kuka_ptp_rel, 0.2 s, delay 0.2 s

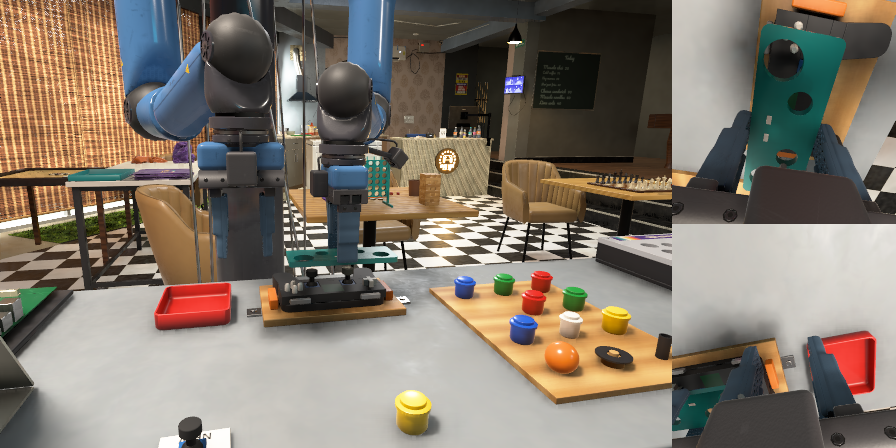R joints -11 -4 111 0 -107 27, 401 -156 131, 0 0 -100, -28 -96 0, 42. L joints -37 -1 102 0 -101 -68, 359 2 98, 0 -1 -100, -96 26 -1, 57. Torso joints 845. Base. Camera 902 -293 275, -86 45 -22, 46 89 1

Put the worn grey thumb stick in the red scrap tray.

R: PTP_REL {A1 -2.10, A2 -0.35, A3 -0.19, A4 0.00, A5 0.55, A6 2.10}
L: PTP_REL {A1 6.42, A2 2.14, A3 -2.25, A4 0.02, A5 0.12, A6 -6.41}
L: GRIP(47.1)
